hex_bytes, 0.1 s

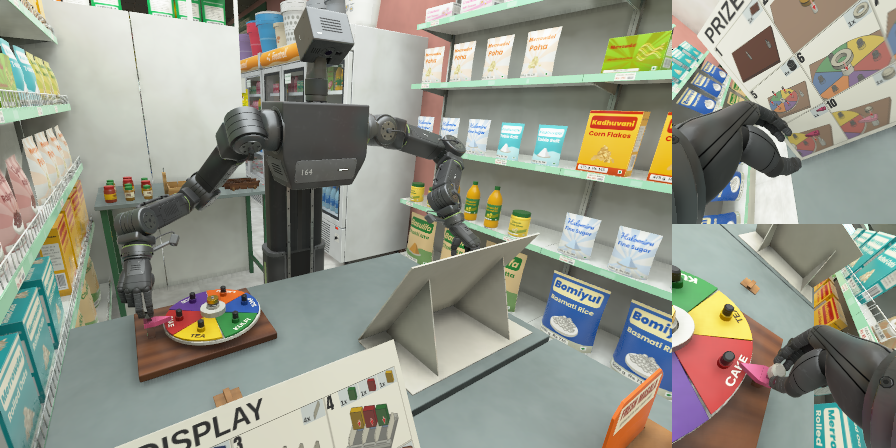R -413 447 672, 0 100 -1, 35 -1 -94, 15, tips 13 24 105, 21 52 106, 5 53 105, -8 35 49, -18 34 44. L 384 418 909, 0 100 0, -71 0 70, 31, tips 13 -17 105, 20 -61 106, 6 -61 106, -9 -34 56, -18 -33 50. Base. Camera 540, 1 32 95, 100 -3 0

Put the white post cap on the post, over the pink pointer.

802801804800800800FD78008008008008008008008008008008008008008008008008008008008008009D9800800800800800800800800800800800800800800800800800800
